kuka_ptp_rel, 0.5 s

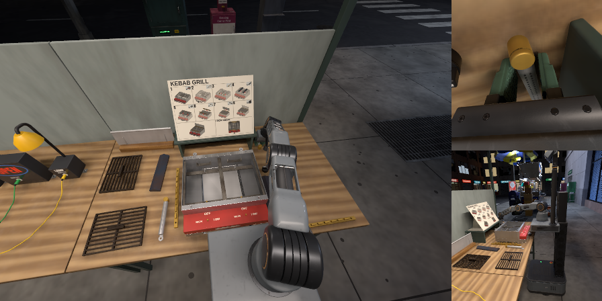R joints 18 88 28 17 58 -25, 698 -155 20, 19 20 -96, -1 98 20, 31. Torso joints 579. Base. Head -8 50. Camera 16 155 802, 64 -9 -77, -14 -99 0

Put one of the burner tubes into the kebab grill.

PTP_REL {A1 0.18, A2 0.66, A3 -1.32, A4 0.73, A5 0.43, A6 -0.96}
GRIP(0.0)
